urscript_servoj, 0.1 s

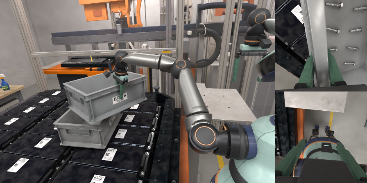R joints 143 -3 -82 61 -41 115 -100, 281 54 261, 0 0 -100, 0 -100 0, 80. L joints 131 13 89 67 55 83 63, 341 647 134, 12 22 -97, 54 80 25, 23. Torso joints 449. Camera -459 314 524, 88 25 -40, 24 -97 -7
servoj([2.4977, -0.0592, -1.4262, 1.0710, -0.7229, 2.0006, -1.7422]) # right
rq_move(0) # right
servoj([2.2865, 0.2226, 1.5532, 1.1721, 0.9604, 1.4567, 1.1017]) # left
rq_move(181) # left
set_torso([0.449])

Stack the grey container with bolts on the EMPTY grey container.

servoj([2.4966, -0.0484, -1.4250, 1.0888, -0.7206, 1.9949, -1.7358]) # right
servoj([2.2658, 0.2811, 1.5003, 1.1082, 0.9823, 1.4369, 1.2335]) # left
rq_move(254) # left
set_torso([0.450])
